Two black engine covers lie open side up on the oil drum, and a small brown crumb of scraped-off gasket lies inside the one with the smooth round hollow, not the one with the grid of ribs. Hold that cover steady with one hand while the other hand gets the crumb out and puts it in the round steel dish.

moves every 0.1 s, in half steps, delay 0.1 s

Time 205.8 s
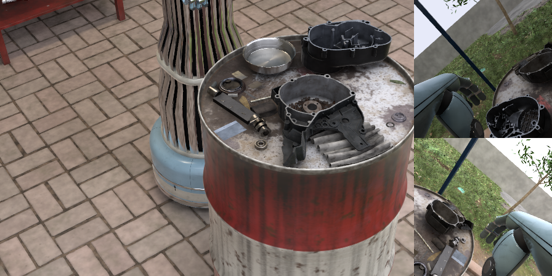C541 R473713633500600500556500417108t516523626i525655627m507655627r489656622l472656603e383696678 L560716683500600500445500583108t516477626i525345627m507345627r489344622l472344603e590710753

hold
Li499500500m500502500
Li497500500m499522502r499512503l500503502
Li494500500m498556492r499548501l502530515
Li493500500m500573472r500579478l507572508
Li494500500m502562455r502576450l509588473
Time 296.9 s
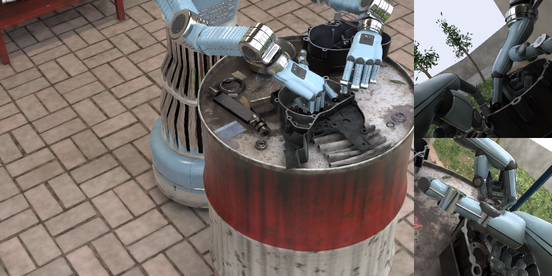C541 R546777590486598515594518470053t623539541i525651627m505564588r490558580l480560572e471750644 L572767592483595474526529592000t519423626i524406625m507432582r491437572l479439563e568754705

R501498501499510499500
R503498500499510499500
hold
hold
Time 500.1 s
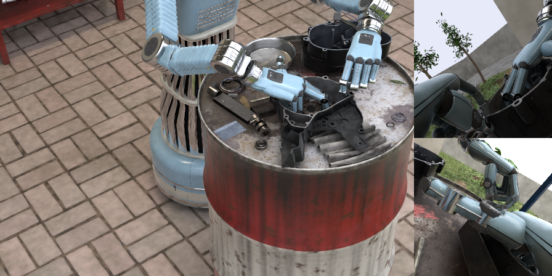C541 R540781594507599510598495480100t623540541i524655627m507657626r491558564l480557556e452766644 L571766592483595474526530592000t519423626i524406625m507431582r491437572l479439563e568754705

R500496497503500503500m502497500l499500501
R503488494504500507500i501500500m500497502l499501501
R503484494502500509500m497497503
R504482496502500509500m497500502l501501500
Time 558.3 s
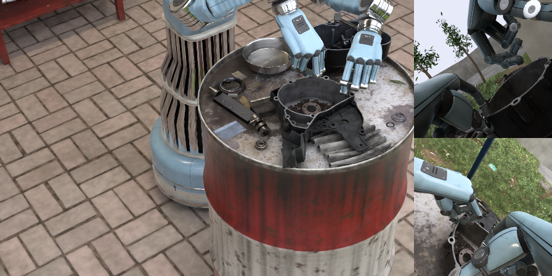C541 R544752598482594529557534425054t554519621i519596628m505582609r491558564l479558556e474732646 L571767592483595474526529592000t519423626i524406625m507431582r491437572l479439563e568754705

Rt508496495m500508506
Rt508498495
Rt508500496m501507505
Rt508501496m501504504
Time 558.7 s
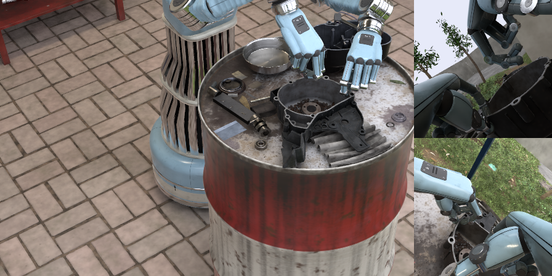C541 R544752598482594529557534425062t564514615i518596628m505588614r491558564l479558556e474732646 L571767592483595474526529592000t519423626i524406625m507431582r491437572l479439563e568754705

Rt508500496m501503504
Rt508499495m501503504
Rt508499495m501504504
Rt508501495m501504504
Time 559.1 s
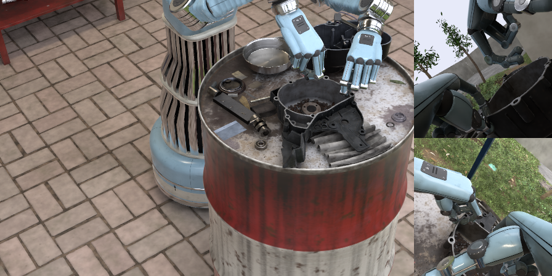C541 R544752598482594529557534425061t575515610i519595628m506590618r491558564l479558556e474732646 L571767592483595474526529592000t519423626i524406625m507431582r491437572l479439563e568754705

Rt508502495m501504504
Rt507501495m501503504
Rt507501494m500501504
Rt507500494m500501503
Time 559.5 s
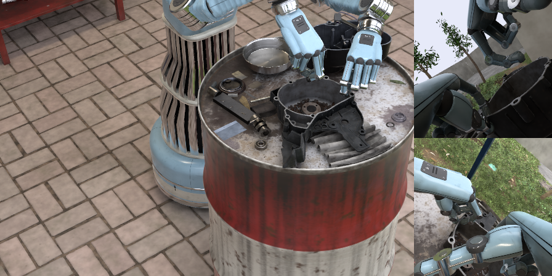C541 R544752598482594529557534425060t584517604i519591627m506596624r491558564l479558556e474732646 L571767592483595474526529592000t519423626i524406625m507431582r491437572l479439563e568754705

Rt507500493m500501503
Rt506500493
Rt507501494
Rt506501493
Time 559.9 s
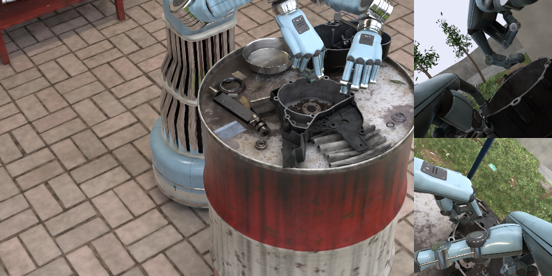C541 R544752598482594529557534425061t594518594i518592627m506599627r491558564l479558556e474732646 L571767592483595474526529592000t519423626i524406625m507431582r491437572l479439563e568754705

Rt506500493
Rt505499492
Rt506503493
Rt506503493
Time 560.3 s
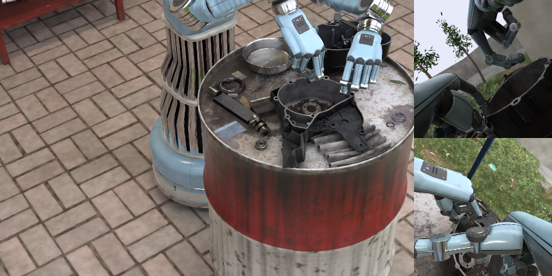C541 R544752598482594529557534425059t601520587i518592627m506599627r491558564l479558556e474732646 L571767592483595474526529592000t519423626i524406625m507431582r491437572l479439563e568754705

Rt505499492
Rt504496491
Rt504498491
Rt504500492
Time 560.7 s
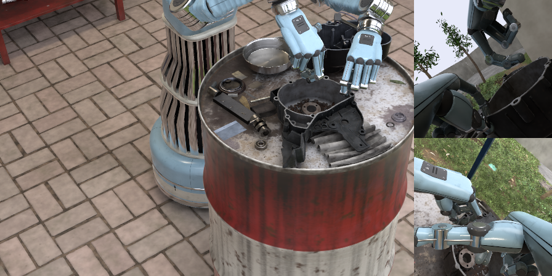C541 R544752598482594529557534425058t608521578i518592627m506599627r491558564l479558556e474732646 L571767592483595474526529592000t519423626i524406625m507431582r491437572l479439563e568754705

Rt504501492
Rt504501492
Rt504501491
Rt504501491
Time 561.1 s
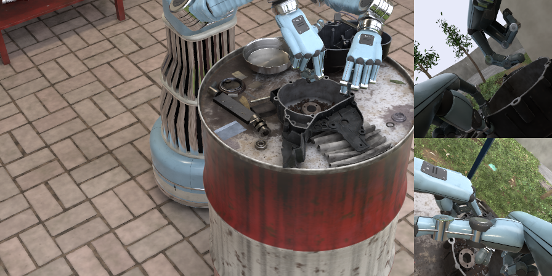C541 R544752598482594529557534425057t613522568i518592627m506599627r491558564l479558556e474732646 L571767592483595474526529592000t519423626i524406625m507431582r491437572l479439563e568754705

Rt504502492
Rt504503492
Rt504504492
Rt503504492
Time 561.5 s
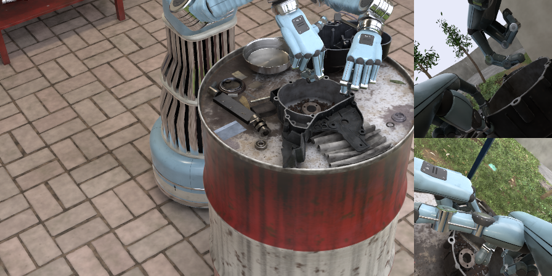C541 R544752598482594529557534425052t618526558i518592627m506599627r491558564l479558556e474732646 L571767592483595474526529592000t519423626i524406625m507431582r491437572l479439563e568754705

Rt503503492
Rt502502491
Rt502502491
Rt501500490
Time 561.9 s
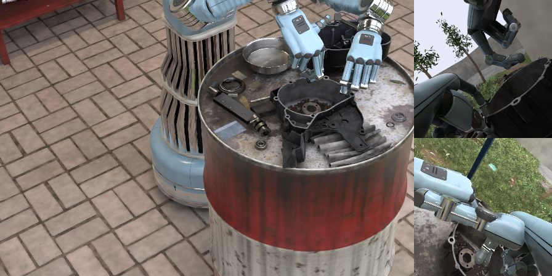C541 R544752598482594529557534426047t622532548i518592627m506599627r491558564l479558556e474732646 L571767592483595474526529592000t519423626i524406625m507431582r491437572l479439563e568754705

Rt501502493i501508500m500489495
Ri501512503
Rt500500498
Ri502512503m500490495
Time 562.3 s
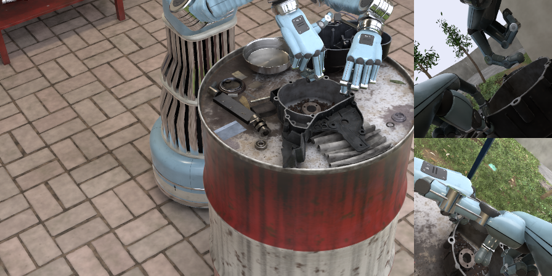C541 R544752598482594529557534426045t623533539i520597629m506592624r491558564l479558556e474732646 L571767592483595474526529592000t519423626i524406625m507431582r491437572l479439563e568754705

Ri502512502m500490494
Rt500499500i502512502m500490494
Ri501513501m500491493
Ri501513501m501491493
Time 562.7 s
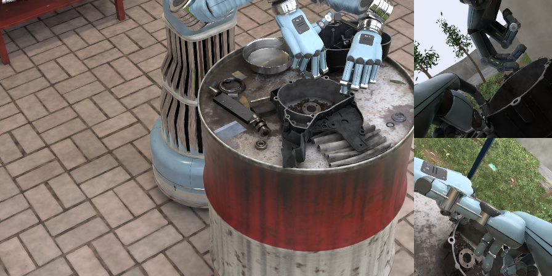C541 R544752598482594529557534426047t623532539i522612632m506580617r491558564l479558556e474732646 L571767592483595474526529592000t519423626i524406625m507431582r491437572l479439563e568754705

Ri501513500m500492493
Rt500501500i501513499m500492493
Ri501513499m499493492
Ri501513498m500493492
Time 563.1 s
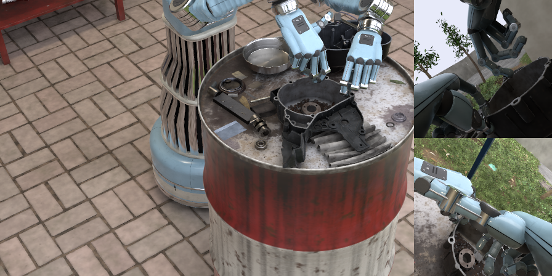C541 R544752598482594529557534425051t623532539i523628632m506570608r491558564l479558556e474732646 L571767592483595474526529592000t519423626i524406625m507431582r491437572l479439563e568754705

Rt500499500i501513498m500494492
Rt500499500i501513497m500494492
Ri501511497m500494492
Rt500501500i500509498m500495492
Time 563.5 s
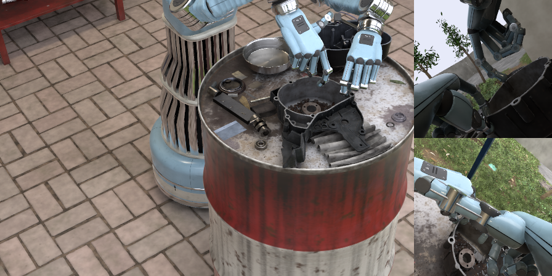C541 R544752598482594529557534425055t623532539i524645629m506562598r491558564l479558556e474732646 L571767592483595474526529592000t519423626i524406625m507431582r491437572l479439563e568754705

Ri500506499m500497493
Ri500505500m500499494
Rt500499500i500504500m500500495
Rt500499500m500501496
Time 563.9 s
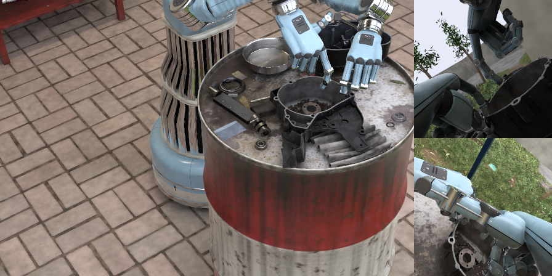C541 R544752598482594529557534425056t623533539i525653628m506558589r491558564l479558556e474732646 L571767592483595474526529592000t519423626i524406625m507431582r491437572l479439563e568754705

Rm500501496
Rt500501500m500501496
Rm500501496
Rt500501500m500502496
Rt500499500m500502496
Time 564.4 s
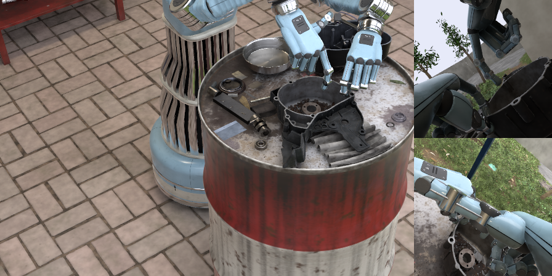C541 R544752598482594529557534425058t623533539i525655628m506560582r491558564l479558556e474732646 L571767592483595474526529592000t519423626i524406625m507431582r491437572l479439563e568754705

Rm500502497
Rm500501498
R499508499500496500500t500501500
R496524493497488497500
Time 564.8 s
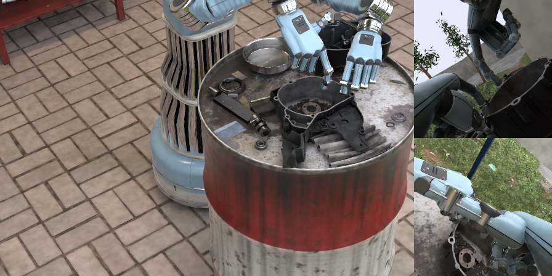C541 R544752598482594529558534426060t623532539i525655628m506562579r491558564l479558556e474733646 L571767592483595474526529592000t519423626i524406625m507431582r491437572l479439563e568754705

R494542484497482494500
R492554483499478493500t501500500
R494562487500478494500t500499500
R492564494500482497500t500499500
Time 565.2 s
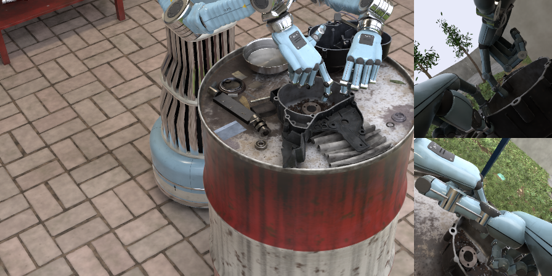C541 R543764594481595525570531436054t624538540i524655628m506562579r491558564l479558556e469742643 L571767592483595474526529592000t519423626i524406625m507431582r491437572l479439563e568754705

R493558498500488497500t499496499
R494546503
R497530505
Rt500499500
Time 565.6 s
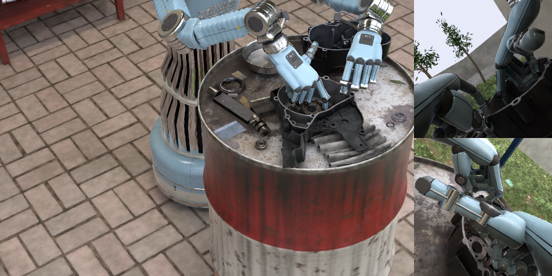C541 R541774594481595524574530440058t623534539i524655628m506562579r491558564l479558556e465749643 L571767592483595474526529592000t519423626i524406625m507431582r491437572l479439563e568754705

R501502501
hold
Rt500501500
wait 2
R500500503t500499500
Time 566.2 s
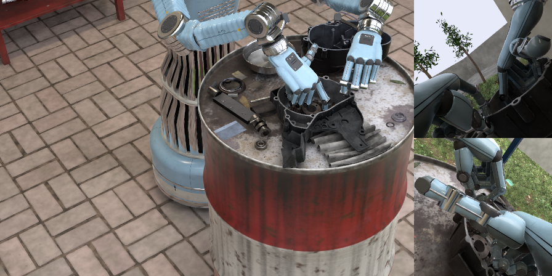C541 R542775594481595524574530440058t623534539i524655628m506562579r491558564l479558556e465749643 L571767592483595474526529592000t519423626i524406625m507431582r491437572l479439563e568754705

R498502504
R497504503
R499504501500498500500t500501500
R499502501500494500500
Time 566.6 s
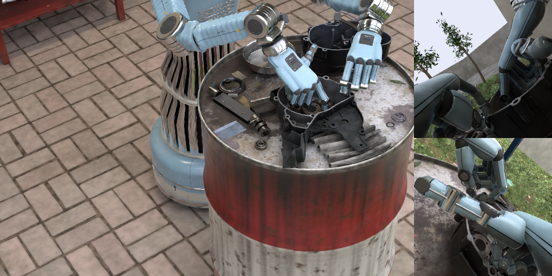C541 R541775594481595524574530440059t623533539i524655628m506562579r491558564l479558556e464750642 L571767592483595474526529592000t519423626i524406625m507431582r491437572l479439563e568754705

R500500500501488499500
R500500500500484497500t500499500
R500500500500484497500t500499500
R497500500501486499500
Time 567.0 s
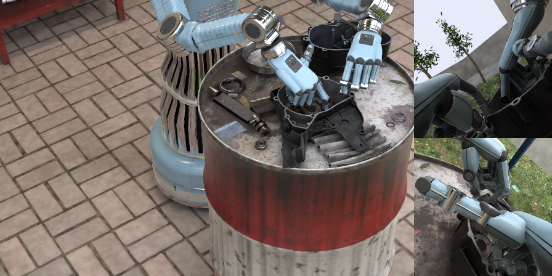C541 R541776594480595522581529448059t623534539i524655628m506562579r491558564l479558556e464750642 L571767592483595474526529592000t519423626i524406625m507431582r491437572l479439563e568754705

R500498500501488499500
R500498500500488500500t500501500
R500498500499488499500
R500498500500488497500t500501500
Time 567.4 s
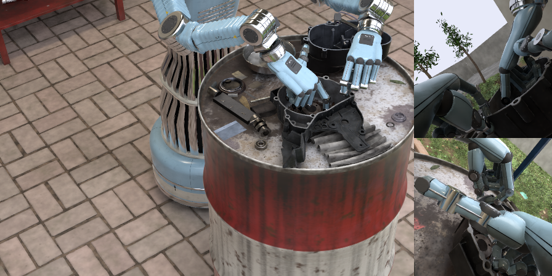C541 R541776594479596521585528457058t623534539i524655628m506562579r491558564l479558556e465749643 L571767592483595474526529592000t519423626i524406625m507431582r491437572l479439563e568754705

R499500501501490499500t500502501
R499498501500494500500t500502501
Rt500502501
Rt500502500i501500499
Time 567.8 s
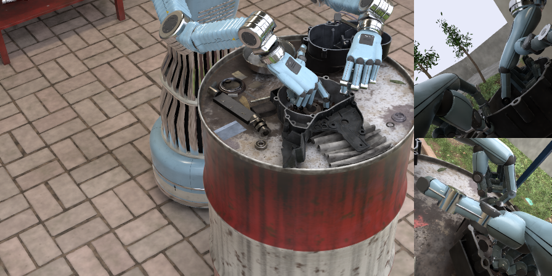C541 R541776594478596520588528461055t623538541i525656627m506562579r491558564l479558556e466749643 L571767592483595474526529592000t519423626i524406625m507431582r491437572l479439563e568754705

R500500500i501499499
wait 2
R503474500500508500500i500499501
R507452499500516503500i499499502
R508444503500524506500i499500502
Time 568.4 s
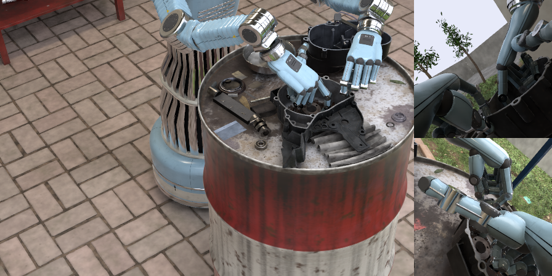C541 R542771593479595521585529456053t623539540i525654627m506562579r491558564l479558556e467746643 L571767592483595474526529592000t519423626i524406625m507431582r491437572l479439563e568754705

R508448506500528506500i500501500
R510450508500530506500
R510454508498530507500
R511456509498530507500
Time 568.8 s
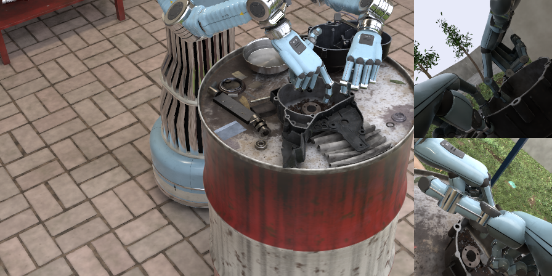C541 R544760595480594526572532438054t623539540i525655628m506562579r491558564l479558556e472738644 L571767592483595474526529592000t519423626i524406625m507431582r491437572l479439563e568754705

R510458508498528504500
R508466506498524504500
R507474505500518503500
R503486503500508503500
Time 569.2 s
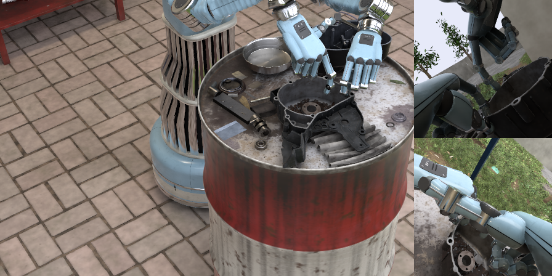C541 R546753596482594529558534426054t623539540i525655627m506562579r491558564l479558556e477732647 L571767592483595474526529592000t519423626i524406625m507431582r491437572l479439563e568754705

hold
hold
R501498501
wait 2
Rt496495517i491494500m501507503r500505508l501503507
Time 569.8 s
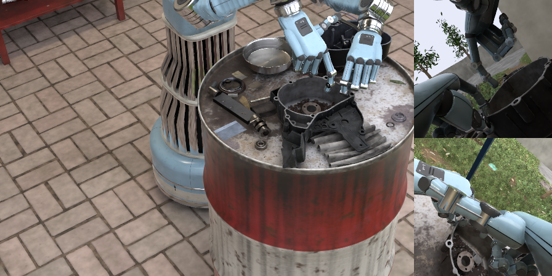C541 R546752596481594529557534426054t623539540i525655627m506562579r491558564l479558556e477731647 L571767592483595474526529592000t519423626i524406625m507431582r491437572l479439563e568754705

Rt479489547
Rt454487567i493494500
Rt426491565i498495500
Rt411501542i499495500
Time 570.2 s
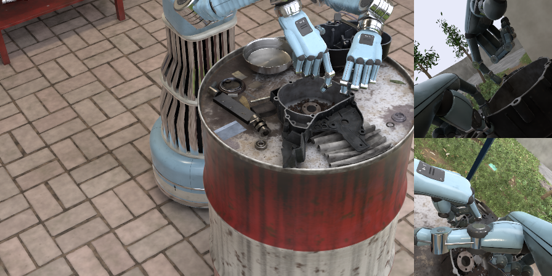C541 R546752596481594529557534426067t581525608i516648627m507569582r491563572l480561563e477732647 L571767592483595474526529592000t519423626i524406625m507431582r491437572l479439563e568754705

Rt436506519i500495500
Rt466506506i500495500
Rt490504501i500495500
Rt498506499i500495500
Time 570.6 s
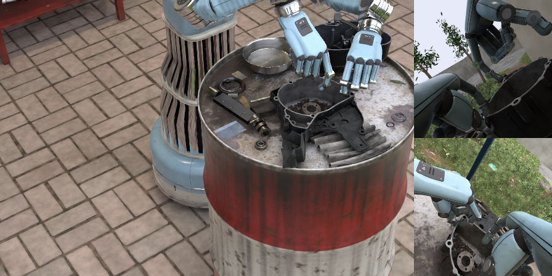C541 R546752596481594529557534426059t517530628i516642627m507569582r491563572l480561563e477731647 L571767592483595474526529592000t519423626i524406625m507431582r491437572l479439563e568754705

Ri500495500
Rt500505498i500495500
Rt500504499i500495500
Rt500505500i500495500
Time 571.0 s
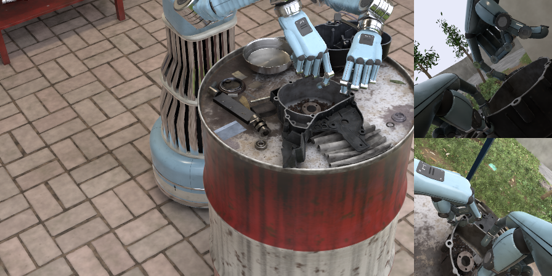C541 R546752596481594529557534426049t516536627i516636627m507569582r491563572l480561563e477731647 L571767592483595474526529592000t519423626i524406625m507431582r491437572l479439563e568754705

Rt500505500i500495500
Rt500505500i500495500
Rt500505500i500495500
Rt500505500i500495500
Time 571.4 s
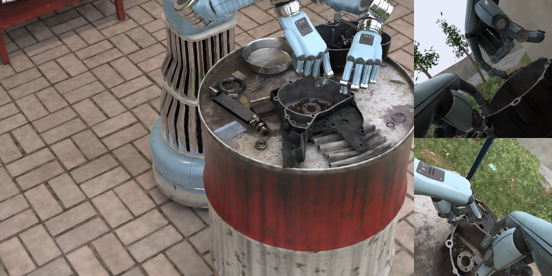C541 R546752596481594529557534426039t517544628i516629627m507569582r491563572l480561563e477731647 L571767592483595474526529592000t519423626i524406625m507431582r491437572l479439563e568754705

Rt500505500i500495500
Rt499505500i500495500
Rt499505500i500495500
Rt499505500i500495500
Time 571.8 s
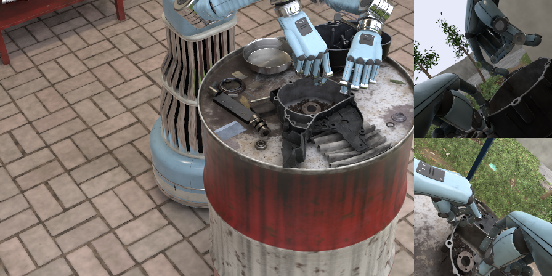C541 R546752596481594529557534426030t516550628i516623627m507569582r491563572l480561563e477731647 L571767592483595474526529592000t519423626i524406625m507431582r491437572l479439563e568754705

Rt500505500i500495500
Rt500505500i500495500
Rt500505500i500495500
Rt500505499i500495500
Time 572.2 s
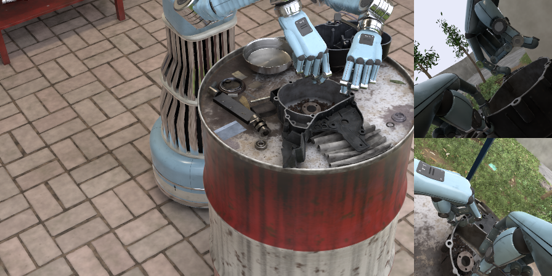C541 R546752596481594529557534426022t517555628i516617627m507570582r491563572l480561563e477731647 L571767592483595474526529592000t519423626i524406625m507431582r491437572l479439563e568754705

Ri500495500
Rt500504499i500495500
Rt499505499i500495500
Rt499505499i500495500
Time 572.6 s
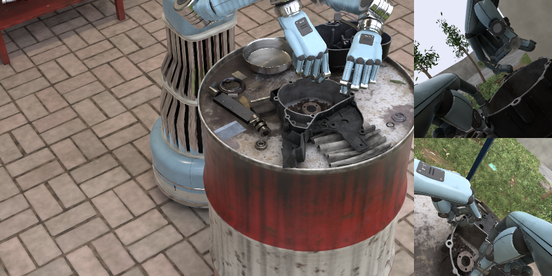C541 R546752596481594529557534426013t517561627i516611627m507570582r491563572l480561563e477731647 L571767592483595474526529592000t519423626i524406625m507431582r491437572l479439563e568754705

Rt499505499i500495500
Rt499505499i500495500
Rt499505501i500495500
Rt499505500i500495500
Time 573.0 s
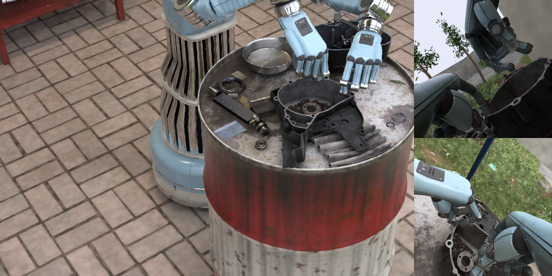C541 R546752596481594529557534426005t517567627i516607627m507570581r491563572l480561563e477731647 L571767592483595474526529592000t519423626i524406625m507431582r491437572l479439563e568754705

Rt499505500i500495500
Rt499505499i500495500
Ri500495500
Ri501495500
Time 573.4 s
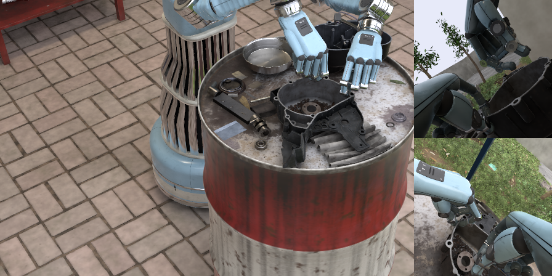C541 R546752596481594529557534426000t517572627i517603628m507569582r491563572l480561563e477731647 L571767592483595474526529592000t519423626i524406625m507431582r491437572l479439563e568754705

Ri501495500
hold
Rt499501501i500499500
Rt499503500i500494498m500499498r499500499l500500498
